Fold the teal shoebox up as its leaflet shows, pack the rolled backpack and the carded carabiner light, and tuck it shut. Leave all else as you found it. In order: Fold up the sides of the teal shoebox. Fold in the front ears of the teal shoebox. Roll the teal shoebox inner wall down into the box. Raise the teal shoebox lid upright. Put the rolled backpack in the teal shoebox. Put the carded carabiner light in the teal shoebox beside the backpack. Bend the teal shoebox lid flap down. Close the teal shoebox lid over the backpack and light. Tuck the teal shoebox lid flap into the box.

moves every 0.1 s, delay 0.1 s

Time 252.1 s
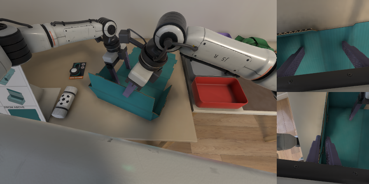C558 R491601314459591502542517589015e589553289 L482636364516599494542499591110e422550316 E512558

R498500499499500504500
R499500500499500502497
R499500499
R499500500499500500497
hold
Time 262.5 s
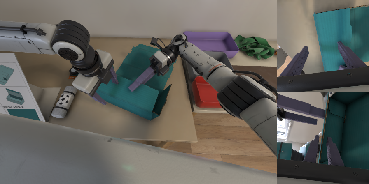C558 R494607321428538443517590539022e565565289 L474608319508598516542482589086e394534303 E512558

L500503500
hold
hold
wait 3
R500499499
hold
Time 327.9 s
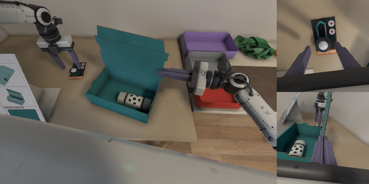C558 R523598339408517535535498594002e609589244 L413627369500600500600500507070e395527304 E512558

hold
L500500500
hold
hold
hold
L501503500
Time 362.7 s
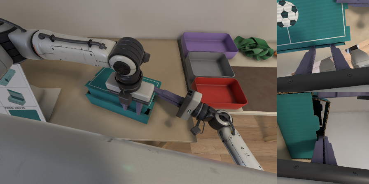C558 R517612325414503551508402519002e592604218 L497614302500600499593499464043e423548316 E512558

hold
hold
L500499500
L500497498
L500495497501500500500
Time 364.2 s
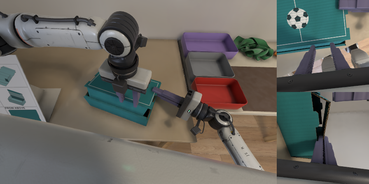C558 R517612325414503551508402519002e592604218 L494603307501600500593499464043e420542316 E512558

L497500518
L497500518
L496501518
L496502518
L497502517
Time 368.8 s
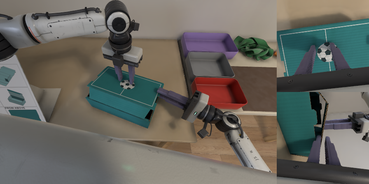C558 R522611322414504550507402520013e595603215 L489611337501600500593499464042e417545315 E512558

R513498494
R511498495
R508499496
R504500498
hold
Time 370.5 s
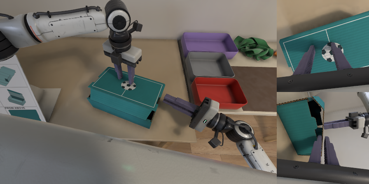C558 R528611314415506552513406531008e601599206 L489611338500600498585499447047e418545315 E512558

R497500486492501503500 L501500503499512500500
R495499485492501503500 L501501503499513500500
R495499484491501504503 L501501503499513500504
R494499482490501504503 L501501503498513500500
R493498481490502504492 L502501503498513501500
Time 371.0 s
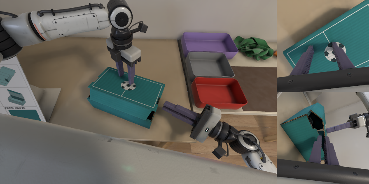C558 R527610305415509552519413546008e604595199 L489611339499600495570497428055e419545316 E512558

R493498480490502504500 L502502504499513501500
R493498480490501504500 L502502504499514500503
R493497481490501504500 L503501503498514500500
R493497482490502504500 L503501503498513500500
R492498483491502504500 L503501503499513499500
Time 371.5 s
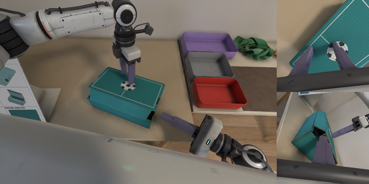C558 R523609294416513553527426561000e609588191 L491612341497600491549494413058e424545317 E512558

R490498484491502504500 L503502503499513499503
R488498485490502504500 L503502502498513499500e506497502
R487498486490502504500 L503502502498513499500
R487498488490502504500 L503502503498513499500
R487498492490502504500 L504502502498513500503
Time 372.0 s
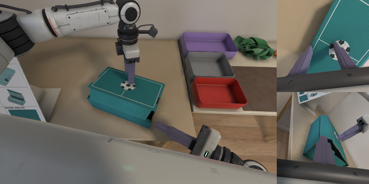C558 R517607286417517554535441573000e613582188 L493612342496599488525489404062e427544318 E512558

R488497497491502504500 L504501501499513500500
R489496500491502504500 L504501501499513499500
R486496502491502504500 L504501500498512498500
R483496505492502504500 L504501500498512498500
R481497507492502503500 L504501500498512499500
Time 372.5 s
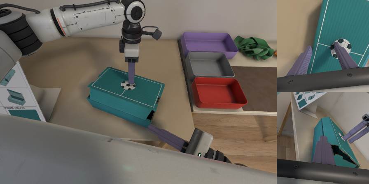C558 R510606284418520554542457580000e618581195 L495613343494599485500485401065e431544319 E512558

R481498507491503503500 L504501500498512499503
R482498507491503503500 L503501500498512499500
R482497507492502503500 L503502501498511499500
R483497507493502503500 L503502501497508499500
R485497508494502502500 L502501500495505500500
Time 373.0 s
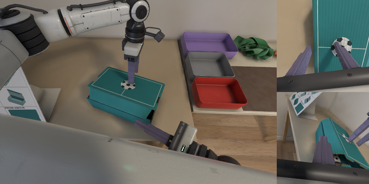C558 R499604288419524554548473583000e598596190 L497613343493598482477481405068e435545319 E512558

R485497508495502502500 L502501499495504501500
R484496508495502502500 L501502499495504501500
R485497508495501502500 L501502499495504501500
R487498509496501502500 L501502500495503501500
R490499509496502502500 L501502500495503501500
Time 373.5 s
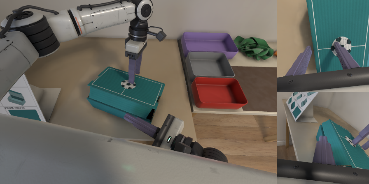C558 R491602292420526554552484584000e582604193 L498614342489596472470470409068e442545320 E512558

R493500507496501501500 L500502499495502501500
R495500507497501501500 L500502499495501501500
R496500507 L500502500495501502500
R497501507 L500502500495500502500
R499501506499500500500 L500501500496500502500
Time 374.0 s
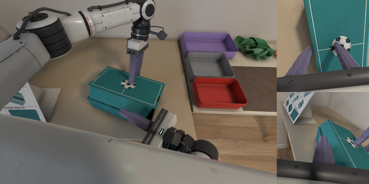C558 R487602297421527555554490583000e574607196 L498614342486592463467460414068e450546319 E512558

R500500505 L500501499497500501500
R500500504 L500501499497500501500
R500501503 L500501500498500501500
R501501501499500500500 L500501500499500501500
R501501500 L500501500
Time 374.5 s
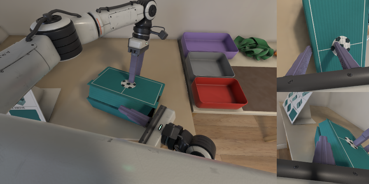C558 R486602299421528554554491584000e573608199 L498615342483588456469453417068e456547318 E512558

hold
hold
R500501501
R500502501
R501502501
R501502501
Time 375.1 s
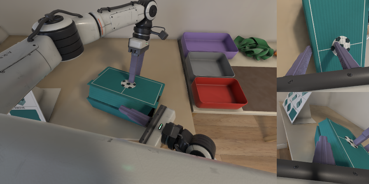C558 R487603300421528554554492584000e573608199 L498615342483588456469453418068e457547318 E512558

R501503502
R500503502
R500504502
R500504502
R501504503
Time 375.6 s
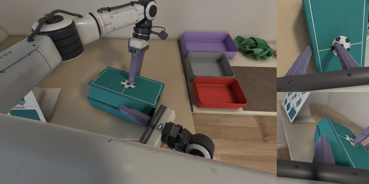C558 R487605301421528554554492584000e574608200 L498615342483588456469453418068e457547318 E512558

R501504503
R501504503
R501504503
R501504503
R501504503
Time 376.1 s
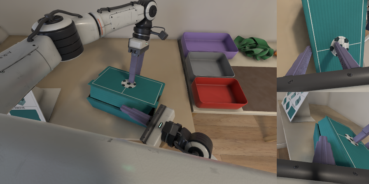C558 R487606302421528554554492584000e575608201 L498615342483588456469453418068e457547318 E512558

R501503502
R501502501
hold
hold
hold
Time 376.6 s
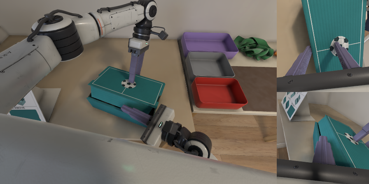C558 R488608303421528554554492584000e576608201 L498615342483588456469453418068e457547318 E512558

Re505498501
Re513498505
Re517498509
Re514498508
R500500501
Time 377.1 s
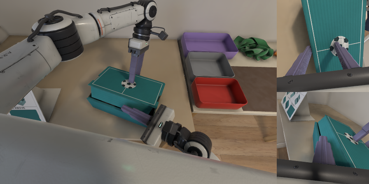C558 R488608303421528554554492584000e580607204 L498615342483588456469453417068e457547318 E512558

L501500499
R500501501 L501501499
L500501499
R501502501
R501503501 L499501499
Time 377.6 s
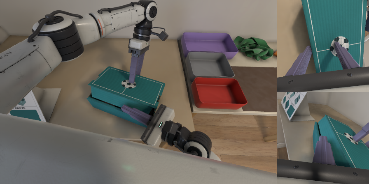C558 R488608303421528554554492584000e582607205 L498615342483588456469453417068e457547318 E512558

R500503501 L500502499
R500502501 L500503499
R500502500 L499503498
R500502500 L499503498
L499503497
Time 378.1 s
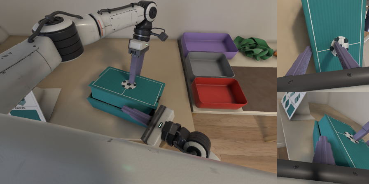C558 R488610303421528554554492584000e582607205 L498616342483588456469453417068e456547318 E512558

L499503497
L499504496
R500499500 L499504496
R500499499 L499504496
R499499497 L499504497
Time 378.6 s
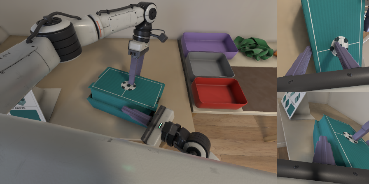C558 R488610303421528554554492584000e582607205 L498616340483588456469453418068e455548318 E512558

R498500494 L498504498
R496500491
R495500490
R495501491
R496502493e504498496
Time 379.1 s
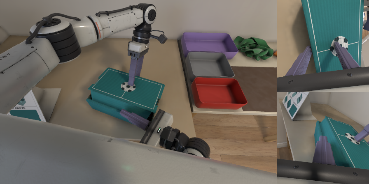C558 R486610299421528554554492584000e581606201 L497617340483588456469452418068e454548318 E512558

R498504495e509498500 L499502500
R499507497e510498502
R499509499
R500509500
R501509501e500500498
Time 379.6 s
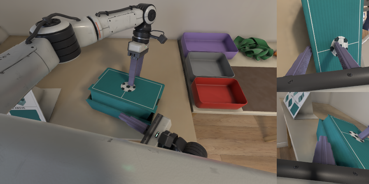C558 R485614297421528554554492584000e584605201 L497617340483588456469452418068e454548318 E512558

R501507502e499501499
R500506502e501500501
R501506503e502500502
R501505503500501500500e502500502
R501505503e501501501
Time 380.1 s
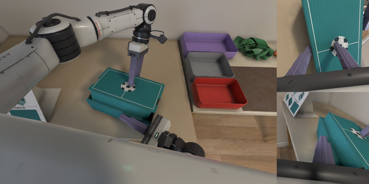C558 R485616297420527554554492584000e585605201 L497617340483588456469452418068e454548318 E512558

Re499501501
R502503503
hold
hold
L499502500
L499503499
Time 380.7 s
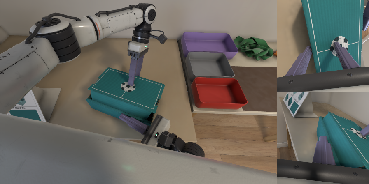C558 R485617297420527554554492584000e586605202 L497617340483588456469452418068e454548318 E512558

L499503498
L499503498
L499503497
L498503496
L498504495
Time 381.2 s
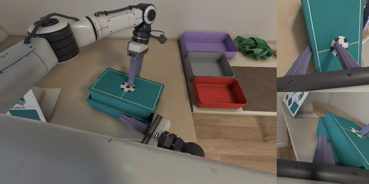C558 R485617297420527554554492584000e586605202 L497617339483588456469453418068e453548318 E512558

L499503495e494499501
L499503495
L498503495
L498503495
L498503495
